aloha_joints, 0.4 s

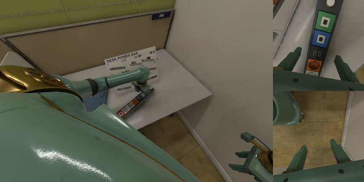R joints 36 67 -52 122 96 -104 7, 346 -320 923, 0 0 -100, 96 -26 0, 58. L joints 29 35 -40 99 81 -117 69, 421 242 844, 1 0 -100, -15 -99 0, 82. Torso joints 398. Base. Head 37 56. Camera 103 43 1423, 45 34 -83, 60 -80 0
[0.506, 0.610, -0.699, 1.727, 1.419, -2.044, 1.200, 0.74, 0.627, 1.162, -0.906, 2.134, 1.683, -1.820, 0.125, 0.52, 0.398, 0.000, 0.000, 0.000, 0.650, 0.970]

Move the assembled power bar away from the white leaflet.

[0.360, 0.734, -0.698, 1.935, 1.413, -2.006, 1.276, 0.74, 0.627, 1.161, -0.906, 2.133, 1.683, -1.821, 0.126, 0.52, 0.398, 0.000, 0.000, 0.000, 0.649, 0.970]
